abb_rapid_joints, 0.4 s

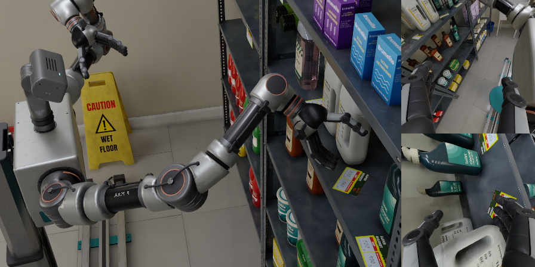R joints 111 33 -69 53 -146 90 37, 794 -456 1430, 63 -58 -51, -49 22 -84, 98, tips 0 -59 145, 23 57 146, 0 57 147, -23 57 147. L joints 97 59 -21 127 -56 90 -82, 266 193 1437, 41 -72 -56, -91 -30 -28, 126, tips 0 76 145, 23 -74 147, 0 -74 147, -23 -74 147. Torso joints 757. Base. Camera 218 -1418 2306, 17 78 -60, 96 -26 -6
T_ROB_R: MoveAbsJ [110.6,33.1,-69.5,53.1,-145.6,90.1,37.1], vmax, fine, tool0;
T_ROB_R: g_MoveTo 98.2;
T_ROB_R: Set_thumb [0.0,-58.7,144.5];
T_ROB_R: Set_index [23.0,57.4,146.5];
T_ROB_R: Set_middle [0.0,57.2,146.7];
T_ROB_R: Set_ring [-23.0,57.2,146.7];
T_ROB_L: MoveAbsJ [97.4,59.0,-20.7,126.7,-56.1,90.1,-82.1], vmax, fine, tool0;
T_ROB_L: g_MoveTo 126.1;
T_ROB_L: Set_thumb [0.0,75.8,144.9];
T_ROB_L: Set_index [23.0,-74.1,146.5];
T_ROB_L: Set_middle [0.0,-74.1,146.5];
T_ROB_L: Set_ring [-23.0,-74.1,146.5];
Set_torso [756.6];
Set_base [0.0,0.0,0.0];

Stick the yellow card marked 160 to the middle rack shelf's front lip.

T_ROB_R: MoveAbsJ [109.8,28.4,-70.5,43.5,-144.3,92.2,49.2], vmax, fine, tool0;
T_ROB_R: g_MoveTo 98.6;
T_ROB_R: Set_thumb [0.0,-59.0,144.5];
T_ROB_R: Set_index [23.0,57.1,146.8];
T_ROB_R: Set_middle [0.0,57.1,146.6];
T_ROB_R: Set_ring [-23.0,57.1,146.6];
T_ROB_L: MoveAbsJ [97.5,59.0,-20.7,126.8,-56.0,90.0,-82.0], vmax, fine, tool0;
Set_base [0.0,-0.2,0.0];
